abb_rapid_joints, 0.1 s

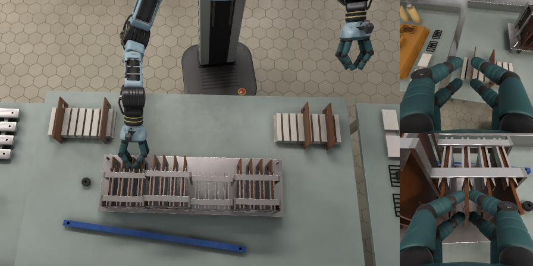R joints 31 31 -6 85 20 -60 102, 683 -405 133, 81 -14 -57, -16 -99 3, 2, tips 19 -8 130, 19 10 131, -19 9 131, -19 -10 130. L joints 5 47 21 141 46 -90 115, 474 336 271, 82 0 -57, 0 -100 0, 11, tips 19 14 131, 19 -13 131, -19 -14 131, -19 14 131. Torso joints 712. Base. Camera 962 -206 1243, -31 3 -95, 11 99 -1
T_ROB_R: MoveAbsJ [30.8,30.6,-6.0,85.0,19.9,-59.6,101.8], vmax, fine, tool0;
T_ROB_R: g_MoveTo 1.8;
T_ROB_R: Set_thumb [18.6,-8.0,129.8];
T_ROB_R: Set_index [18.6,10.0,131.4];
T_ROB_R: Set_middle [-18.6,9.2,130.5];
T_ROB_R: Set_ring [-18.6,-10.0,130.4];
T_ROB_L: MoveAbsJ [5.3,47.3,21.1,141.0,45.8,-89.8,115.0], vmax, fine, tool0;
T_ROB_L: g_MoveTo 10.8;
T_ROB_L: Set_thumb [18.7,13.8,131.2];
T_ROB_L: Set_index [18.6,-13.3,130.9];
T_ROB_L: Set_middle [-18.6,-13.7,131.1];
T_ROB_L: Set_ring [-18.6,13.7,130.8];
Set_torso [711.7];
Set_base [0.0,0.0,0.0];

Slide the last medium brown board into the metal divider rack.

T_ROB_R: MoveAbsJ [31.1,30.3,-6.4,84.4,19.7,-59.7,101.8], vmax, fine, tool0;
T_ROB_R: g_MoveTo 18.1;
T_ROB_R: Set_thumb [18.6,-19.0,130.8];
T_ROB_R: Set_index [18.6,20.0,130.4];
T_ROB_R: Set_middle [-18.6,18.2,130.5];
T_ROB_R: Set_ring [-18.6,-19.0,130.4];
T_ROB_L: MoveAbsJ [5.4,47.4,20.9,140.8,45.8,-89.8,115.0], vmax, fine, tool0;
T_ROB_L: g_MoveTo 11.3;
T_ROB_L: Set_thumb [18.7,13.3,131.4];
T_ROB_L: Set_index [18.6,-13.6,131.0];
T_ROB_L: Set_middle [-18.6,-14.1,131.2];
T_ROB_L: Set_ring [-18.6,14.1,130.9];
